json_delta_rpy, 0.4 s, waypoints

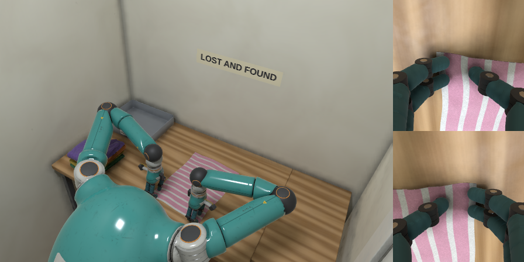R 321 -103 817, 0 0 -100, -100 1 0, 21, tips 0 -20 145, 12 18 146, -12 18 146. L 321 116 817, 1 0 -100, 100 4 1, 22, tips 0 21 145, 12 -18 146, -12 -18 146. Base. Camera -332 -502 1885, 65 42 -63, 57 -82 4

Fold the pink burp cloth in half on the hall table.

{"right": {"position": {"x": 1.4, "y": 0.1, "z": -2.0}, "rotation": {"roll": 0.0, "pitch": -0.2, "yaw": 0.0}, "grip": 0.00, "thumb": {"thumb_x": 0.0, "thumb_y": 15.8, "thumb_z": -5.7}, "index": {"index_x": 0.0, "index_y": -12.2, "index_z": -4.0}, "middle": {"middle_x": 0.0, "middle_y": -12.2, "middle_z": -4.0}}, "left": {"position": {"x": 1.3, "y": 0.1, "z": -2.0}, "rotation": {"roll": 0.0, "pitch": 0.1, "yaw": 0.0}, "grip": 0.00, "thumb": {"thumb_x": 0.0, "thumb_y": -17.5, "thumb_z": -6.1}, "index": {"index_x": 0.0, "index_y": 12.3, "index_z": -4.0}, "middle": {"middle_x": 0.0, "middle_y": 12.3, "middle_z": -4.0}}}
